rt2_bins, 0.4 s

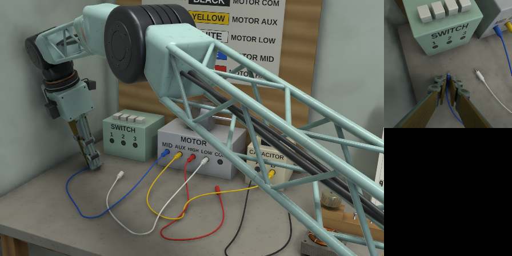R 934 -634 28, -13 -27 -95, -88 48 -1, 11. Camera 235 325 545, 36 -87 -34, -92 -39 3

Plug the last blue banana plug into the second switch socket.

0 126 126 150 128 129 158 255
